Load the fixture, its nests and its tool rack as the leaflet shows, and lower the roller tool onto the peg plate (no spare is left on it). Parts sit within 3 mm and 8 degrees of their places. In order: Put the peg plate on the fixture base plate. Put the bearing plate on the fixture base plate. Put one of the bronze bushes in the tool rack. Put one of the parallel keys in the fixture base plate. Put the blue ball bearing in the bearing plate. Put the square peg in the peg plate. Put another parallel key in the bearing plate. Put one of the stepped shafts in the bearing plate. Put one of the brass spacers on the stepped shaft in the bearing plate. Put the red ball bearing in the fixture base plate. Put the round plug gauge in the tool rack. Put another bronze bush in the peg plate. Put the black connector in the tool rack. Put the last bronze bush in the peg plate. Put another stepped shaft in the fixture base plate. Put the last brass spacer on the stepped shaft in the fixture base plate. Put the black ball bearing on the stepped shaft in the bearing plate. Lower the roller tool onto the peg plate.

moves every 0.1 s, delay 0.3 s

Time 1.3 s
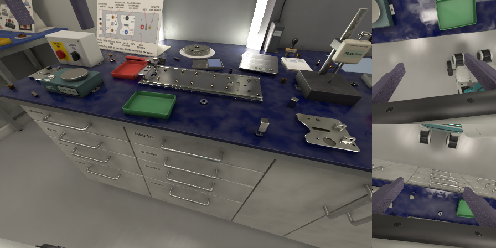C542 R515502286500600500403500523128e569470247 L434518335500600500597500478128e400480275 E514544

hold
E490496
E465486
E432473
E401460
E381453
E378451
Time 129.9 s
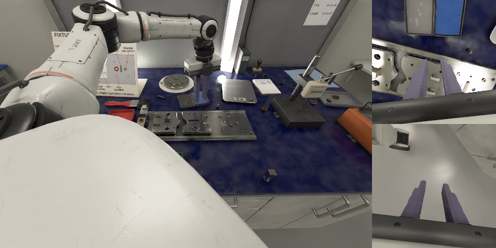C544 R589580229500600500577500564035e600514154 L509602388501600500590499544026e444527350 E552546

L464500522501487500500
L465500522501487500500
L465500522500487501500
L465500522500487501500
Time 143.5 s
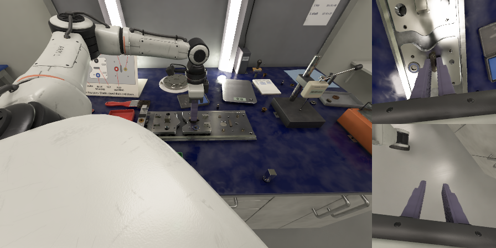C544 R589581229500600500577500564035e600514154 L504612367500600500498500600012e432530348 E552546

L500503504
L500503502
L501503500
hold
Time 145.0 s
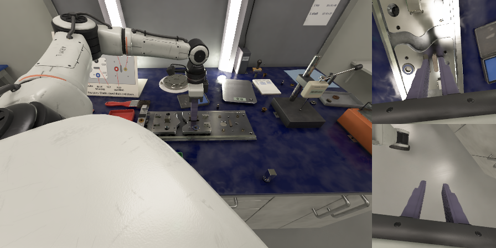C544 R589581229500600500577500564035e600514154 L504613370500600500498500600020e433531349 E552546

L500500500500500500497
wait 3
L500500500500500500497
hold
L500500500500500500497
hold
L500500500500500500497
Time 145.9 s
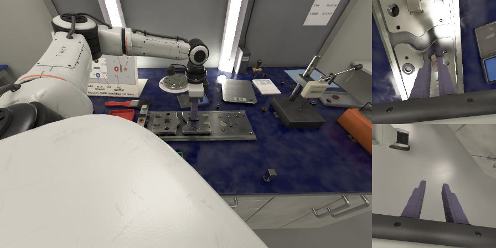C544 R589581229500600500577500564035e600514154 L504613370500600500498500600014e433531349 E552546

hold
hold
hold
L500500501
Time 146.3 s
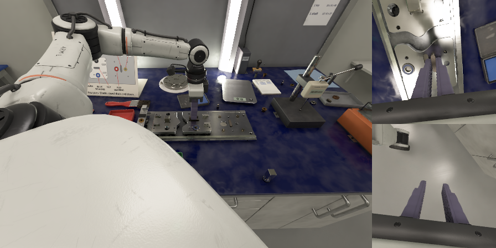C544 R589581229500600500577500564035e600514154 L504613370500600500498500600009e433531349 E552546

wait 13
L500499500
L500498500
L500497499
L500497498
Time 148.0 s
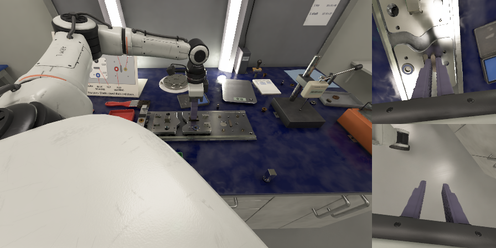C544 R589581229500600500577500564035e600514154 L504613370500600500498500600009e434531349 E552546

L500499497
L500500496
L500500495500499500500
L500500495
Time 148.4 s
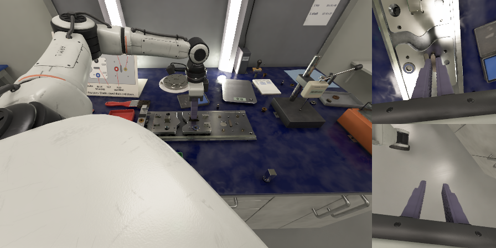C544 R589581229500600500577500564035e600514154 L504612369500600500498500600009e433530348 E552546

L500500495
L500500496
L500500497
L499500498
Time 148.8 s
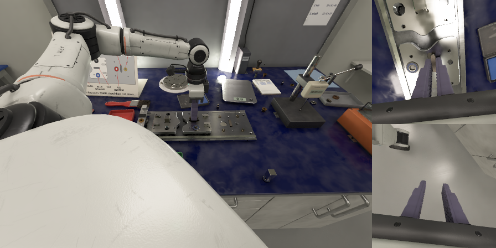C544 R589581229500600500577500564035e600514154 L504612367500600500497500600009e433530348 E552546

hold
hold
hold
hold
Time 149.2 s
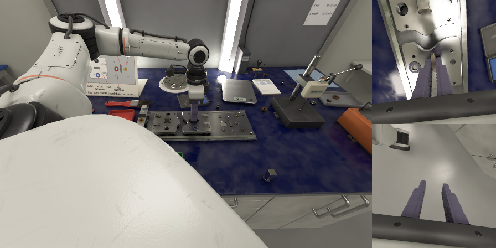C544 R589581229500600500577500564035e600514154 L504612366500600500497500600009e432531348 E552546

hold
L501501500
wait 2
L500501499
hold
L500501499
hold
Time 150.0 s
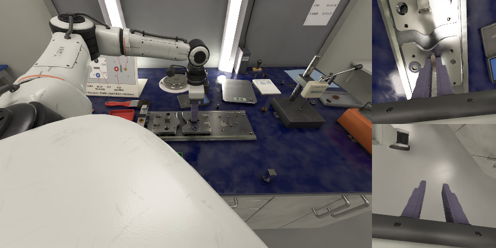C544 R589581229500600500577500564035e600514154 L504613366500600500497500600009e432531348 E552546

hold
hold
hold
L500500501
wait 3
